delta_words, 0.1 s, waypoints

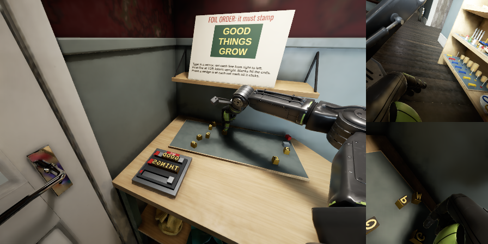R 210 380 600, -1 100 -1, 2 1 100, 17, tips 15 24 124, 16 69 126, 6 43 74, -10 40 66, -21 39 59. L -307 896 -331, -18 56 -81, -96 7 26, 96, tips 15 12 123, 21 -106 124, 4 -106 125, -13 -107 122, -28 -104 102. Base. Head -26 31. Camera 1298, 0 51 86, 100 0 0

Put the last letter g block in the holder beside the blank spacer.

R right 4 down 5 away 6 cw 1 open 1t500500500i500500500m500500500r500500500l500500499 L left 1 near 1 tipaway 0 B500500500 E501500
